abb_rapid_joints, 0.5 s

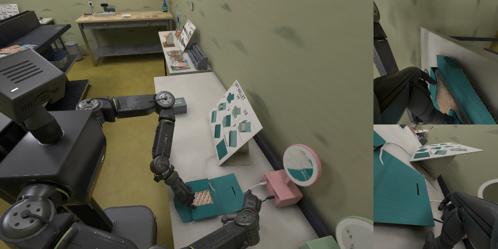R joints 71 22 -80 46 122 -37 -73, 704 -82 21, 31 21 -93, 38 87 32, 32, tips 13 9 91, 13 70 92, 5 37 63, -8 34 55, -18 33 50. L joints 85 24 -115 119 9 -55 34, 471 -39 30, 70 10 -71, -14 99 0, 48, tips 14 3 104, 13 -79 106, 5 -36 63, -8 -34 55, -18 -33 50. Torso joints 696. Base. Camera 429 -382 759, 5 74 -67, 100 -6 0
T_ROB_R: MoveAbsJ [70.5,21.8,-80.4,46.0,122.5,-36.5,-72.7], vmax, fine, tool0;
T_ROB_R: g_MoveTo 31.9;
T_ROB_R: Set_thumb [12.9,9.0,91.1];
T_ROB_R: Set_index [13.0,70.0,91.6];
T_ROB_R: Set_middle [5.2,36.9,62.5];
T_ROB_R: Set_ring [-8.3,33.7,55.3];
T_ROB_R: Set_little [-18.2,32.9,49.8];
T_ROB_L: MoveAbsJ [85.0,24.0,-115.2,119.3,9.4,-54.8,33.8], vmax, fine, tool0;
T_ROB_L: g_MoveTo 48.1;
T_ROB_L: Set_thumb [14.3,2.9,103.9];
T_ROB_L: Set_index [12.8,-79.2,106.0];
T_ROB_L: Set_middle [5.4,-36.4,62.6];
T_ROB_L: Set_ring [-8.4,-33.7,55.3];
T_ROB_L: Set_little [-18.0,-32.8,49.6];
Set_torso [695.6];
Set_base [0.0,0.0,0.0];

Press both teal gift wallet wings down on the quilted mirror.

T_ROB_R: MoveAbsJ [70.0,43.7,-86.2,80.7,123.0,-32.8,-61.2], vmax, fine, tool0;
T_ROB_R: Set_index [12.4,70.3,91.7];
T_ROB_R: Set_middle [5.2,37.0,62.5];
T_ROB_R: Set_ring [-8.3,33.8,55.4];
T_ROB_R: Set_little [-18.1,32.9,49.7];
T_ROB_L: MoveAbsJ [84.9,24.0,-115.2,119.3,9.3,-54.7,33.8], vmax, fine, tool0;
T_ROB_L: g_MoveTo 48.5;
T_ROB_L: Set_thumb [15.8,3.7,103.9];
T_ROB_L: Set_index [12.6,-79.0,105.7];
T_ROB_L: Set_middle [5.5,-36.4,62.6];
T_ROB_L: Set_ring [-8.4,-33.7,55.1];
T_ROB_L: Set_little [-17.6,-33.6,49.2];
Set_base [0.0,-0.1,0.0];
